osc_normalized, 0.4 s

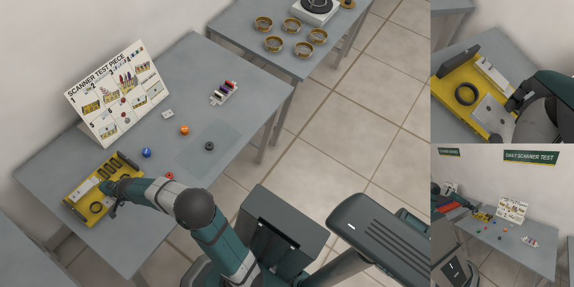R 94 -561 97, 0 0 -100, 3 -100 0, 22, tips 17 21 106, 17 72 108, 6 45 63. Base. Camera 294 6 1301, -45 -29 -85, -60 80 5

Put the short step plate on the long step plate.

[0.000, 0.000, 0.000, 0.000, 0.000, 0.000, 0.86, 0.000, 0.000, 0.000, 0.000, 0.000, 0.000, 0.000, 0.000, 0.000, 0.322, 0.000, 0.000]
